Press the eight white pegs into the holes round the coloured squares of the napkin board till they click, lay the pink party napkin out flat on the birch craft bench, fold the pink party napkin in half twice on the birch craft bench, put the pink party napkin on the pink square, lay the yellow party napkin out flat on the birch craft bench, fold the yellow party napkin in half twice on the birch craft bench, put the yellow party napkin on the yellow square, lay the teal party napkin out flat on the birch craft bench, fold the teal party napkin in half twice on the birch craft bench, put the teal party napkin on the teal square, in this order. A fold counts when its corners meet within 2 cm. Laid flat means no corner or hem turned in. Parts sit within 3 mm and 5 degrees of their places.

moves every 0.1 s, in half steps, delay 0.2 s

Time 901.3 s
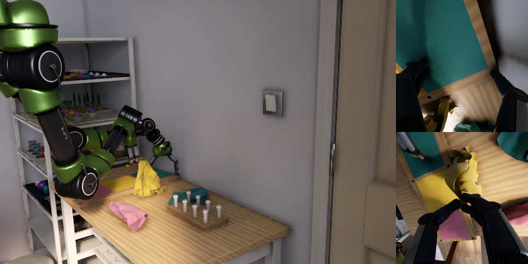C512 R430612638505597525548520415000t500489646i512506647m488504647e405599538 L457642689501600501599499517115t500564646i512432645m488432645e371585634

R495492495 Lt500499500i500506502m500506502
R495492495 Li500507502m500507502
R493492496 Lt500498500
R493492496 Lt500499500
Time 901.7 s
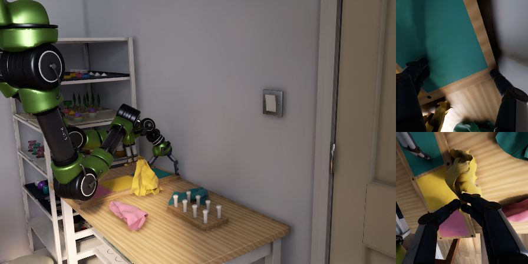C512 R429610637505597525548520415000t500489646i512506647m488504647e404599538 L457642689501600501599499517115t500563646i512431645m488431645e371585634

R495494497 Li500506502m500506502
R495494497 Lt500500501
R495494497
R493492496
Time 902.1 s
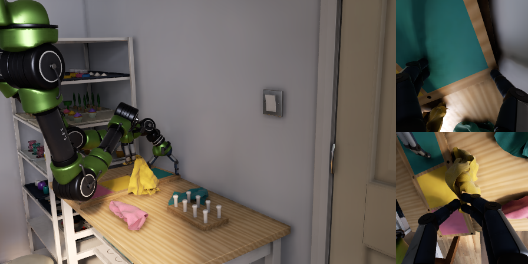C512 R428609635505597525548519415000t500489646i512506647m488504647e404599537 L457642689500600501599500517115t500564645i512432645m488432645e371585634

R493492495 Li500505502m500505502
R493494495
R495494495
R495494495
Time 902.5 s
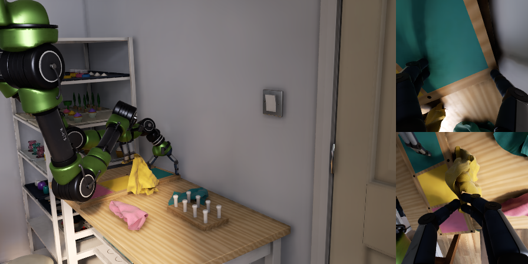C512 R426607634505597525548520415000t500489646i512506647m488504647e403599537 L457642689501600501599499517115t500564646i512432645m488432645e371585634

R495494495 Lt500501500
R493494495
R495494495
R495494495
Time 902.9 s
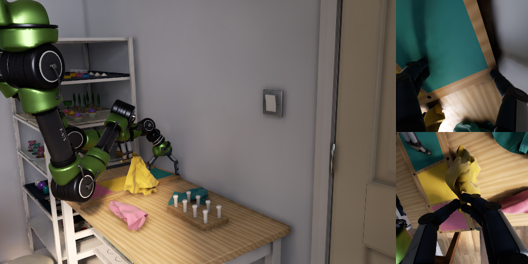C512 R425606633505597525548519415000t500489646i512506647m488504647e403600536 L457642689501600501599499517115t500563646i512431645m488431645e371585634

R495494495
R495494495
R495492495
R493492495
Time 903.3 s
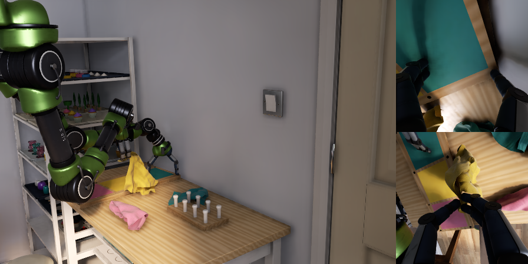C512 R423604631505597525548520415000t500489646i512506647m488504647e402600535 L457642689501600501599499517115t500564646i512431645m488431645e371585634

R493492495
R493492495
R495492497
R493492496
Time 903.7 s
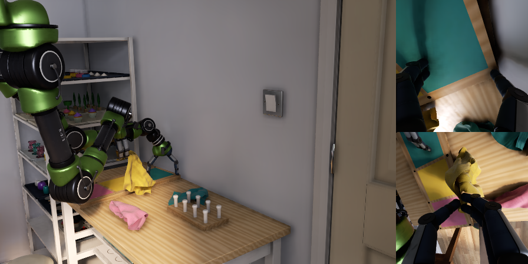C512 R422603630505597525548519415000t500489646i512506647m488504647e402600534 L457642689501600501599499517115t500564646i512432645m488431645e371585634

R493494496
R493494495
R493494495
R493492496
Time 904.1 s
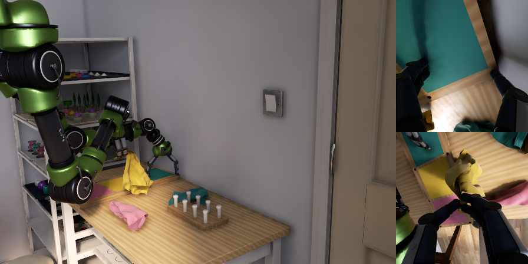C512 R421601628505597525548520415000t500489646i512506647m488504647e402600534 L457642689501600501599499517115t500564646i512432645m488431645e371585634

R496494499
hold
R502500502
hold
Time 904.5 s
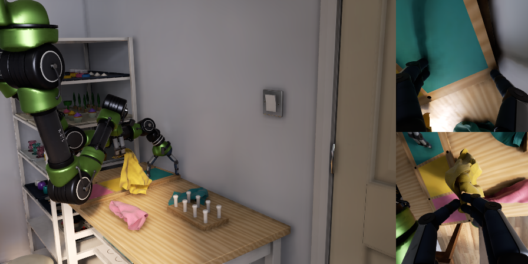C512 R419600627505597525548519415000t500489646i512506647m488504647e401600534 L457642689501600501599499517115t500564646i512432645m488431645e371585634

hold
hold
hold
R503504505
R505506507
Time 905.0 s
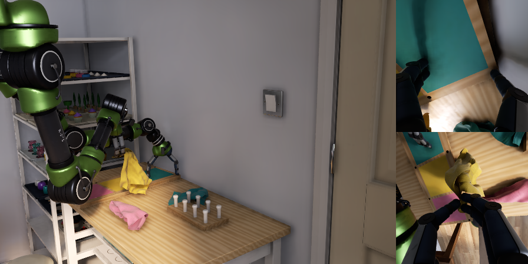C512 R419599627505597525548519415000t500489646i512506647m488504647e401600534 L457642689501600501599499517115t500564646i512432645m488432645e371585634

R504506509
hold
hold
hold
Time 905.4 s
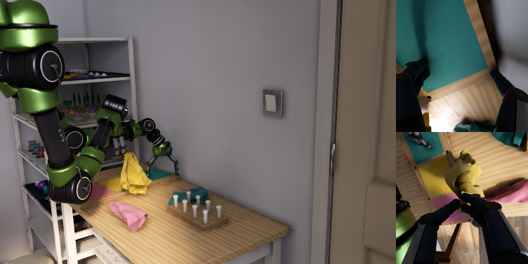C512 R419600627505597525548519415000t500489646i512506647m488504647e401600534 L457642689501600501599499517115t500564646i512432645m488431645e371585634

L496510499
L492514498
L492506498
L492494498
R498498498 L494482499t500499500m500504501
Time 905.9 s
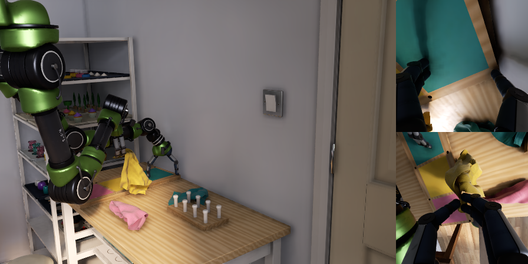C512 R420600628505597525548519415000t500489646i512506647m488504647e401600534 L456642689500600500599500517115t500564646i512433646m488433646e371585634

L496472497t500496501i500505501m500505501
L498472498t500501500i500501500m500501500
Lt500501500
hold
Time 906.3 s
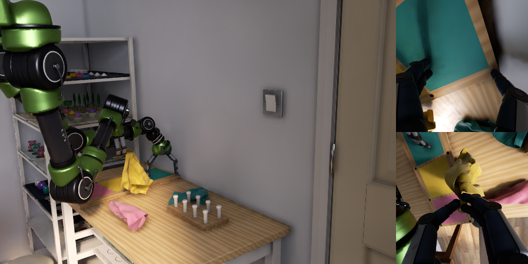C512 R420600628505597525548519414000t500489646i512506647m488504647e401600534 L456640689500600500599500517110t500564646i512436647m488437647e370586633

L500498498m500499500
hold
hold
hold
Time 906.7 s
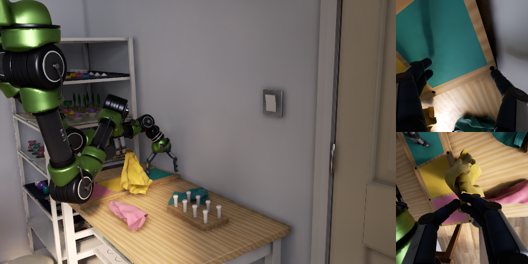C512 R420600628505597525548519415000t500489646i512506647m488504647e401600534 L456638689500600500599500517111t500565646i512437647m488437647e370586633

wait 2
R498496498 L498496498
R498486498e500486500 L498486498e502484500
R498470498e500470500 L498470498e502468500
R500454498e500454500 L498452498e504452501
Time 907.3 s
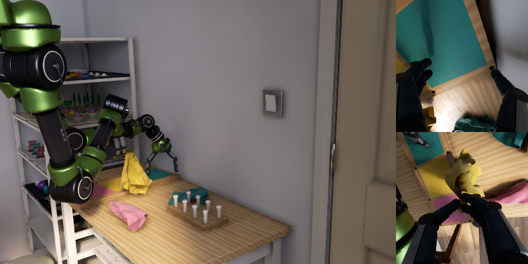C512 R420600628505597525548519414000t500489646i512506647m488504647e401600534 L456638689500600500599500517111t500565646i512437647m488436647e370586633

R498440498e503446505 L498438498e504446503
R498436498e503444507 L498436498e504444503
R498436498e503444507 L500436498e504444503
R500442498e502446502 L500442498e504444503
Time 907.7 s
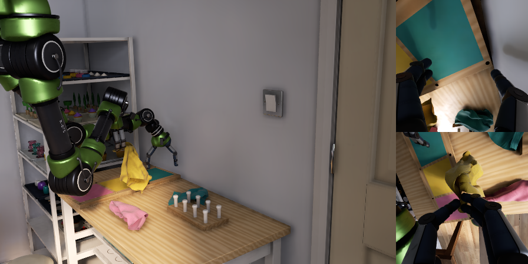C512 R420592628505597525548519414000t500489646i512506647m488504647e401594534 L456630689500600500599500517111t500565646i512437647m488436647e370580633

R500446498e500446500 L500444498e504444501
R500446498e500446500 L498446498e502444500
R498446498e500446500 L498446498e502444500
R498446498e500446500 L498446498e502444500
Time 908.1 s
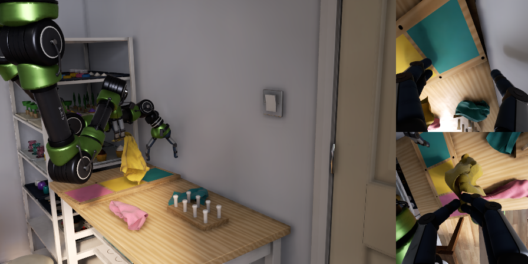C512 R420582628505597525548519414000t500489646i512506647m488504647e402585535 L456620689500600500599500517111t500565646i512437647m488436647e370571633

R498448498e500446500 L498446498e502444502
R498454498e499448496 L498452498e502444500
R498466498e497456493 L498466498e502452500
hold
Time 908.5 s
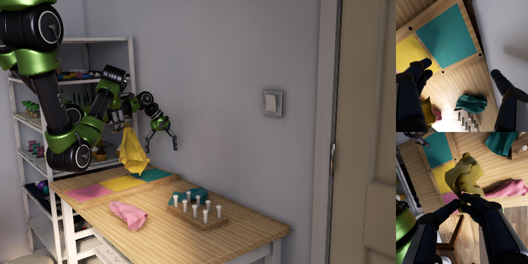C512 R420573628505597525548519414000t500489646i512506647m488504647e402576535 L456611689500600500599500517111t500565646i512437647m488436647e370562633

hold
hold
hold
hold
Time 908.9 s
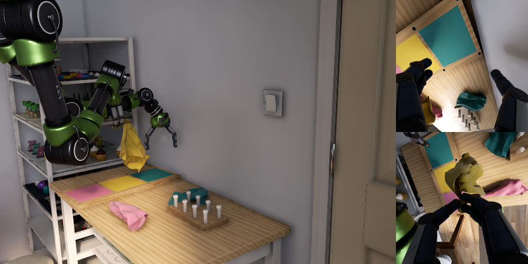C512 R420570628505597525548519415000t500489646i512506647m488504647e401570534 L456609689500600500599500517111t500565646i512437647m488436647e370556633

hold
hold
hold
hold
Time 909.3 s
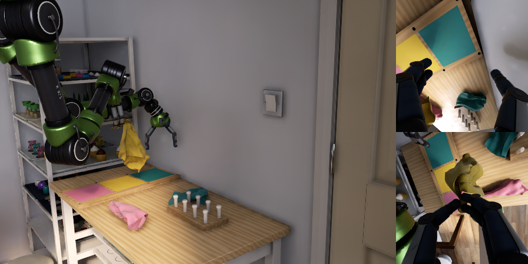C512 R420570628505597525548519414000t500489646i512506647m488504647e401570534 L456608689500600500599500517111t500565646i512437647m488436647e370556633

hold
hold
hold
hold
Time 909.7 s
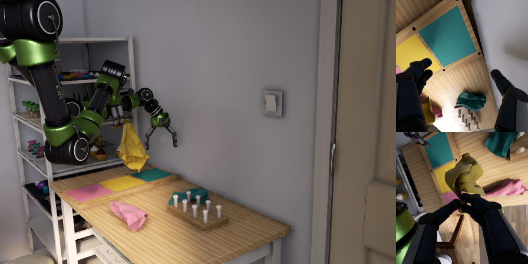C512 R420570628505597525548519415000t500489646i512506647m488504647e401570534 L456609689500600500599500517111t500565646i512437647m488436647e370556633

hold
hold
hold
hold
R508500479500502498500 L494496501t500496500i500505500m500505500
